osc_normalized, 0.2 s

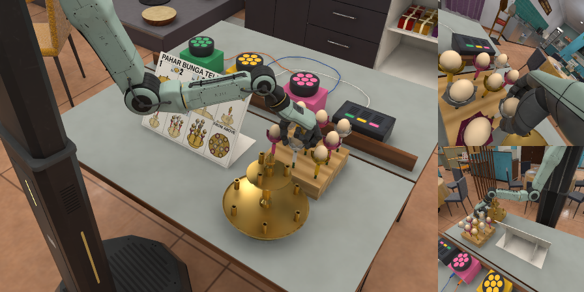R 526 -404 176, 0 0 -100, 63 -77 0, 49, tips 19 21 149, 30 89 150, 8 88 150, -13 51 67. Base. Camera -371 -978 1060, 52 54 -66, 72 -69 0

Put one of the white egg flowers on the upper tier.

[0.000, -0.001, 0.027, 0.000, 0.000, 0.000, 0.41, 0.000, 0.000, 0.000, 0.000, 0.000, 0.000, 0.000, 0.000, 0.000, 0.000, 0.000, 0.000, 0.000, 0.000, 0.000]
